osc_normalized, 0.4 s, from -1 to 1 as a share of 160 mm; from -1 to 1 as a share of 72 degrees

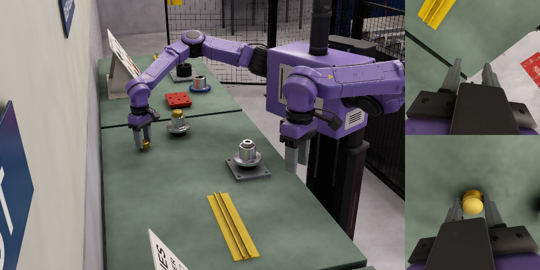R 537 -405 29, 0 0 -100, -94 -35 0, 41. L 470 289 212, 0 0 -100, -98 -18 0, 42. Base. Camera 1215 911 766, -53 -73 -44, -80 60 -4

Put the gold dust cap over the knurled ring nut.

[-0.012, 0.023, 0.362, 0.000, 0.000, 0.000, 0.35, 0.000, 0.000, 0.000, 0.000, 0.000, 0.000, 0.11, 0.000, 0.000, 0.000]
